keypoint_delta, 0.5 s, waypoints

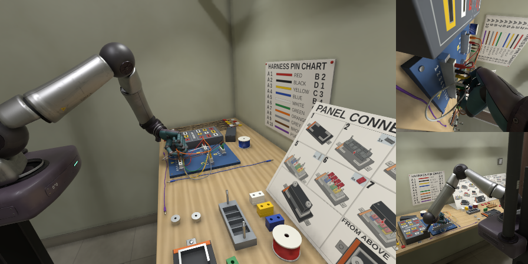R -123 354 683, 15 56 -82, 98 -1 18, 0, tips 15 39 106, 18 55 110, 6 45 63, -11 43 56, -22 42 51. Base. Camera 405, -4 35 94, 99 12 0

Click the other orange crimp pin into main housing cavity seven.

R497504502499501500499501500t505518488i505480485m500500500r500500500l500500500 B500500500
